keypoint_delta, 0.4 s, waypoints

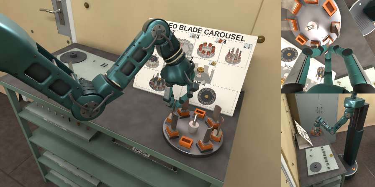R 124 420 522, 3 100 -1, -98 3 18, 2, tips 0 -12 153, 7 4 151, -7 4 152. Base. Camera 523, 2 59 80, 100 -4 0

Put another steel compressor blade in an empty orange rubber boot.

R501497500508500498490501502t500494499i506504500m493504500 B500500500
